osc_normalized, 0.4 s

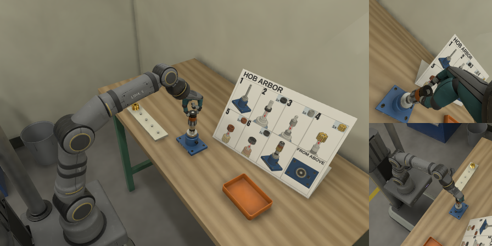R 536 18 163, 0 -1 -100, 98 -18 1, 14, tips 13 20 104, 13 57 105, 6 36 56. Base. Camera 60 -607 781, 44 62 -65, 82 -57 1

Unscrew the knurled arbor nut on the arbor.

[0.000, 0.000, 0.000, 0.003, 0.005, 0.117, 1.00, 0.000, 0.000, 0.000, 0.000, 0.000, 0.000, 0.000, 0.007, -0.008, 0.000, 0.000, 0.000]
